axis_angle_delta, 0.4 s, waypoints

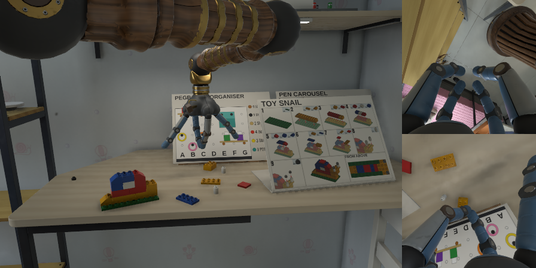R 772 -315 102, -1 1 -100, 83 55 -1, 0, tips 0 -7 178, 139 0 164, 0 7 179, -142 0 160. L 387 428 295, 0 0 -100, 0 -100 0, 30, tips 0 25 178, 25 0 178, 0 -25 178, -25 0 178. Camera -227 -487 374, 96 17 -23, 17 -99 -2

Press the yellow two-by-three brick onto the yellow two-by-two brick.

right position: 2.9 -1.8 -3.5; rotation: -0.33 -0.84 0.44 1.1; thumb: 0.0 2.4 -1.6; index: -0.8 0.0 0.6; middle: 0.0 -3.4 -2.6; ring: 1.3 0.0 0.9
left position: 0.0 0.0 -0.1; rotation: -0.97 0.24 -0.01 0.1; gripper: 3.0; index: 0.0 0.0 0.0; middle: 0.0 0.0 0.0; ring: 0.0 0.0 0.0
